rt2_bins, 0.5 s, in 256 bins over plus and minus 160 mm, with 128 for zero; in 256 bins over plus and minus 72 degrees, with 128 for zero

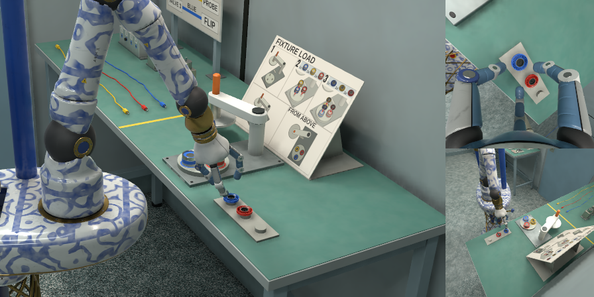R 424 93 72, 36 13 -92, 73 -65 19, 53, tips 0 -35 146, 30 17 146, -30 17 146. Base. Camera 164 -1487 973, 14 88 -45, 99 -13 4

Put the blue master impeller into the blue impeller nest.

0 139 135 117 120 152 128 159 128 128 128 128 128 128 128 128 128 128 128 128
